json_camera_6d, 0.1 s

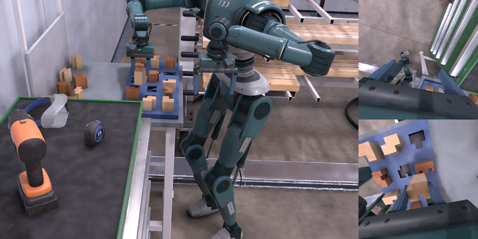R -163 -201 1663, -5 86 51, -100 -6 1, 47. L 114 -97 1310, -4 85 52, -100 0 -9, 110. Base. Camera 825, 4 -85 -52
{"right": {"position": [-0.163, -0.201, 1.663], "rotation": [-0.036, 0.510, -0.860, -0.998, -0.061, 0.005], "gripper": 0.047}, "left": {"position": [0.114, -0.097, 1.310], "rotation": [0.078, 0.521, -0.850, -0.996, 0.003, -0.090], "gripper": 0.110}, "base": [0.000, 0.000, 0.000]}

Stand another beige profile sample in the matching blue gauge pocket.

{"right": {"position": [-0.134, -0.188, 1.644], "rotation": [-0.010, 0.508, -0.861, -0.999, -0.041, -0.013], "gripper": 0.043}, "left": {"position": [0.114, -0.097, 1.310], "rotation": [0.078, 0.521, -0.850, -0.996, 0.002, -0.090], "gripper": 0.110}, "base": [0.000, 0.000, 0.000]}
